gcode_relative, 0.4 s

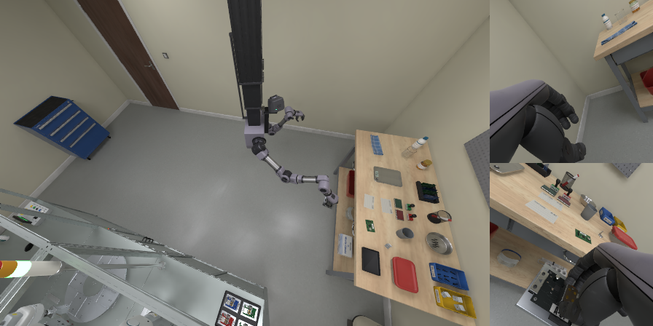R 637 -583 204, 0 0 -100, 90 -44 0, 22, tips 15 31 124, 22 67 125, 5 68 125, -12 43 56, -28 40 50. L 479 328 224, 25 6 -97, -93 -25 -26, 29, tips 15 -25 124, 22 -68 125, 5 -69 125, -13 -69 122, -33 -70 109. Base. Camera 109 -1074 1594, -13 51 -85, 99 8 -11

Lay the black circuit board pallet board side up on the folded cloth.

T1 G91 G1 X0.0 Y0.0 Z0.0 A0.0 B0.0 C0.0 S6.9
T2 G91 G1 X0.0 Y0.0 Z0.0 A0.0 B0.0 C0.0 S28.3
M100 (base) 118.9 36.3 9.0
